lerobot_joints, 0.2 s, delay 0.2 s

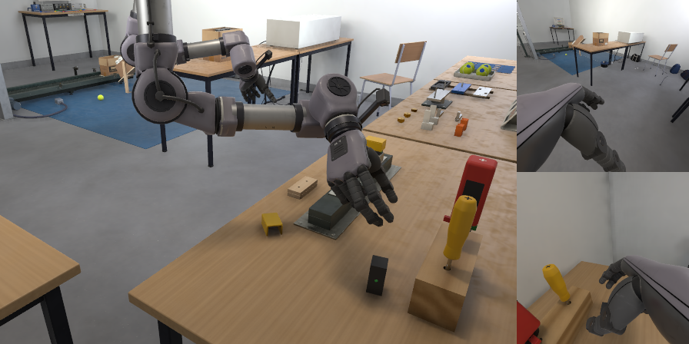R joints -7 18 93 -37 -86 146, 384 -538 147, 51 -42 -75, -61 -79 3, 62, tips 15 8 124, 24 85 126, 5 85 125, -11 40 66, -27 37 60. L joints -21 5 120 140 78 -58, 361 326 103, 60 12 -79, 24 -97 4, 96, tips 15 12 123, 26 -105 124, 5 -106 125, -16 -106 122, -40 -102 103. Torso joints 588. Base. Camera 69 -1065 475, 17 89 -43, 98 -18 2
{"right_j1.pos": -7.1, "right_j2.pos": 17.6, "right_j3.pos": 93.2, "right_j4.pos": -36.8, "right_j5.pos": -86.1, "right_j6.pos": 146.4, "right_grip.pos": 65, "right_thumb_x.pos": 15.2, "right_thumb_y.pos": 7.6, "right_thumb_z.pos": 124.4, "right_index_x.pos": 24.0, "right_index_y.pos": 85.3, "right_index_z.pos": 125.7, "right_middle_x.pos": 5.0, "right_middle_y.pos": 84.8, "right_middle_z.pos": 125.2, "right_ring_x.pos": -11.3, "right_ring_y.pos": 39.9, "right_ring_z.pos": 66.4, "right_little_x.pos": -27.0, "right_little_y.pos": 37.4, "right_little_z.pos": 59.8, "left_j1.pos": -21.4, "left_j2.pos": 5.1, "left_j3.pos": 119.9, "left_j4.pos": 139.5, "left_j5.pos": 78.1, "left_j6.pos": -58.0, "left_grip.pos": 100, "left_thumb_x.pos": 15.0, "left_thumb_y.pos": 12.0, "left_thumb_z.pos": 123.1, "left_index_x.pos": 25.9, "left_index_y.pos": -105.4, "left_index_z.pos": 124.4, "left_middle_x.pos": 5.0, "left_middle_y.pos": -106.2, "left_middle_z.pos": 125.3, "left_ring_x.pos": -16.1, "left_ring_y.pos": -106.4, "left_ring_z.pos": 121.7, "left_little_x.pos": -39.7, "left_little_y.pos": -102.0, "left_little_z.pos": 103.2, "t1.pos": 588.3, "forward.pos": 0.0, "left.pos": 0.0, "turn_left.pos": 0.0}

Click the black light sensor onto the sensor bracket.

{"right_j1.pos": -15.3, "right_j2.pos": 18.8, "right_j3.pos": 87.4, "right_j4.pos": -35.9, "right_j5.pos": -72.6, "right_j6.pos": 153.7, "right_grip.pos": 57, "right_thumb_x.pos": 15.0, "right_thumb_y.pos": 12.9, "right_thumb_z.pos": 124.5, "right_index_x.pos": 23.9, "right_index_y.pos": 83.7, "right_index_z.pos": 125.8, "right_middle_x.pos": 5.0, "right_middle_y.pos": 79.5, "right_middle_z.pos": 125.2, "right_ring_x.pos": -11.3, "right_ring_y.pos": 39.9, "right_ring_z.pos": 65.4, "right_little_x.pos": -27.0, "right_little_y.pos": 37.4, "right_little_z.pos": 58.8, "left_j1.pos": -21.3, "left_j2.pos": 5.0, "left_j3.pos": 119.8, "left_j4.pos": 139.3, "left_j5.pos": 78.0, "left_j6.pos": -58.0, "left_grip.pos": 100, "left_thumb_x.pos": 15.0, "left_thumb_y.pos": 11.9, "left_thumb_z.pos": 123.1, "left_index_x.pos": 25.9, "left_index_y.pos": -105.4, "left_index_z.pos": 124.4, "left_middle_x.pos": 5.0, "left_middle_y.pos": -106.2, "left_middle_z.pos": 125.3, "left_ring_x.pos": -16.1, "left_ring_y.pos": -106.4, "left_ring_z.pos": 121.6, "left_little_x.pos": -39.7, "left_little_y.pos": -102.0, "left_little_z.pos": 103.2, "t1.pos": 588.4, "forward.pos": 0.0, "left.pos": 0.1, "turn_left.pos": 0.0}
